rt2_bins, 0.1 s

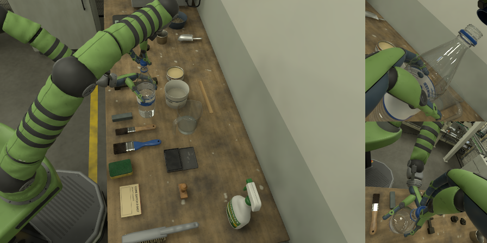R 647 -287 347, 3 -9 -100, -28 96 -9, 28, tips 15 19 147, 23 62 144, 6 63 143. L 633 -309 174, 3 -94 -34, -100 -3 -1, 80, tips 15 4 148, 23 -90 143, 6 -92 144. Camera 88 -789 1002, 51 26 -82, 56 -83 8

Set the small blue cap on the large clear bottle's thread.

0 128 128 127 128 128 128 229 128 129 128 128 127 128 128 128 128 128 128 128 128 128 128 109 128 128 128 128 128 128 128 128 128
